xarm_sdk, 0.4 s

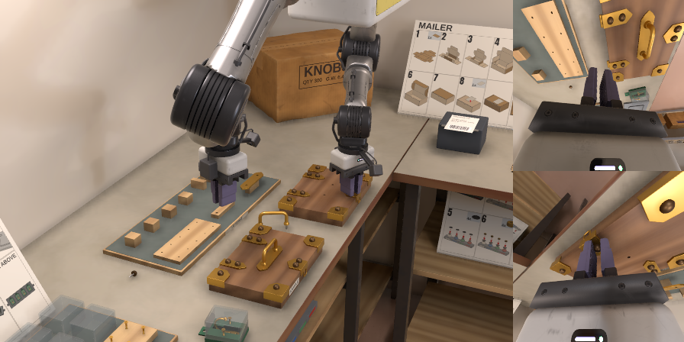R 8 -49 848, 2 -4 -100, 45 89 -3, 11. L 155 296 948, 0 0 -100, -94 34 0, 9. Base. Camera -539 1464 1648, 42 -80 -43, -89 -46 -1
right.set_servo_cartesian([8.2, -49.2, 847.8, -178.5, 2.1, 153.1])
right.set_gripper_position(98)
left.set_servo_cartesian([154.7, 295.7, 948.3, 179.8, -0.1, -109.9])
left.set_gripper_position(83)
base.move(0.0, 0.0, 0.0)

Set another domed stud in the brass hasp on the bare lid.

right.set_servo_cartesian([9.6, -49.3, 844.9, -178.5, 2.2, 153.1])
right.set_gripper_position(234)
left.set_servo_cartesian([155.2, 295.8, 948.4, 179.8, -0.1, -109.9])
left.set_gripper_position(87)
